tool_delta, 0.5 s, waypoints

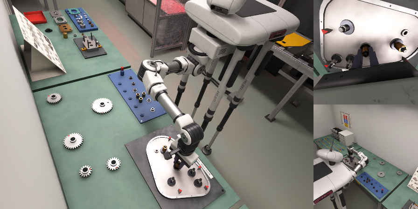R 197 788 409, 0 100 0, -67 0 74, 19. Base. Camera 832, 9 72 69, 99 -13 0

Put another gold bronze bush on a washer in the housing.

R501500503500500500515 B500500500
